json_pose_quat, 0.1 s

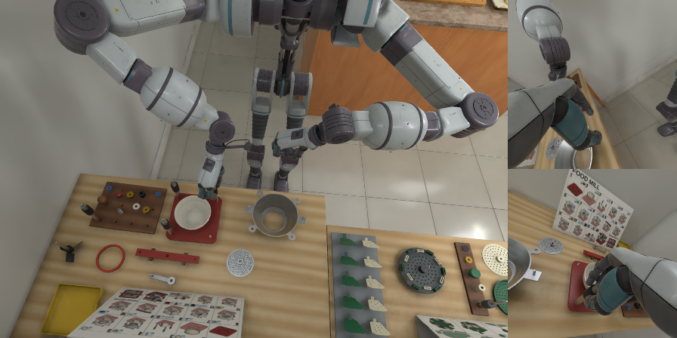R 532 -222 131, -1 1 -100, 93 -37 -1, 21, tips 21 37 153, 34 79 155, 9 77 154. L 415 24 225, -2 -2 -100, 2 100 -2, 23, tips 21 -28 153, 22 -88 154, 9 -54 93. Base. Camera 996 -63 1113, -50 -2 -87, -10 99 3
{"right": {"position": [0.532, -0.222, 0.131], "rotation": [0.006, -0.828, -0.560, 0.004], "gripper": 0.021, "thumb": [0.021, 0.037, 0.153], "index": [0.034, 0.079, 0.155], "middle": [0.009, 0.077, 0.154]}, "left": {"position": [0.415, 0.024, 0.225], "rotation": [0.012, -0.010, -1.000, 0.010], "gripper": 0.023, "thumb": [0.021, -0.028, 0.153], "index": [0.022, -0.088, 0.154], "middle": [0.009, -0.054, 0.093]}, "base": [0.000, 0.000, 0.000]}

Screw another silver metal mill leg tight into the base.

{"right": {"position": [0.531, -0.224, 0.132], "rotation": [0.009, -0.653, -0.757, -0.001], "index": [0.034, 0.080, 0.155], "middle": [0.009, 0.079, 0.154]}, "left": {"position": [0.414, 0.023, 0.225], "rotation": [0.012, -0.010, -1.000, 0.009], "index": [0.022, -0.089, 0.154]}}
